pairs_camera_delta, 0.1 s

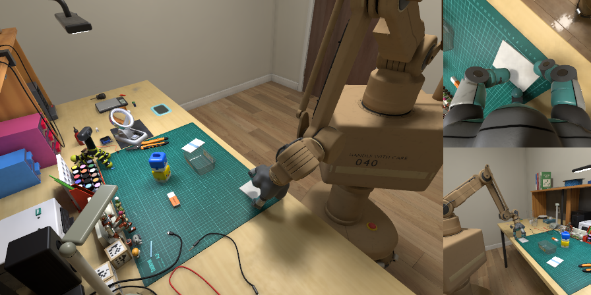R 121 130 734, -25 46 85, 57 78 -25, 49, tips 0 -23 113, 35 20 120, -35 20 120. Camera 1327, -7 -80 -60

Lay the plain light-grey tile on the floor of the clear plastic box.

position x=-1 y=-4 z=-1 rotation rx=+0.1 ry=-0.1 rz=+0.1 grip=-15 thumb thumb_x=+0 thumb_y=+0 thumb_z=+0 index index_x=-23 index_y=-13 index_z=-13 middle middle_x=+22 middle_y=-13 middle_z=-12
